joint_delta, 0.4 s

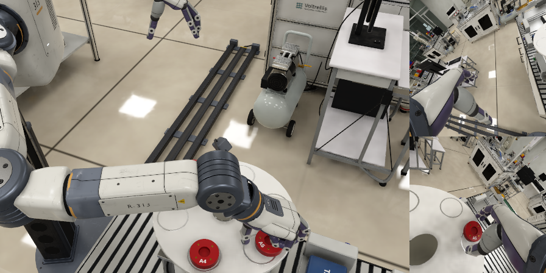R joints 56 71 -50 73 79 -57 -2, 606 -555 1126, 0 0 -100, 100 0 0, 75, tips 15 1 125, 24 92 125, 7 92 126, -10 40 66, -21 39 60. L joints 111 13 -88 113 -105 94 -80, 449 -52 1288, 0 0 -100, -100 0 0, 96, tips 15 12 123, 21 -106 124, 4 -106 125, -13 -107 122, -28 -104 102. Torso joints 867. Base. Camera 451 -916 1746, 6 72 -69, 100 -9 0

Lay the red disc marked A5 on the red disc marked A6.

R489498499496500514498501t500500500i500501500m500500500r500500499l500500500 B500500500
